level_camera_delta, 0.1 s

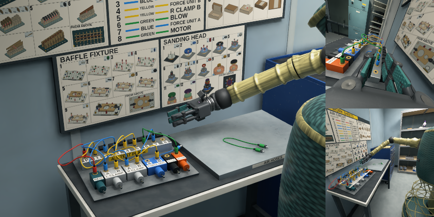R 31 799 1695, -89 16 -43, -43 1 90, 25. Base. Camera 931, -1 41 91, 100 2 0

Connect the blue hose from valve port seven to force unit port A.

R500497495508498484500 B500500500
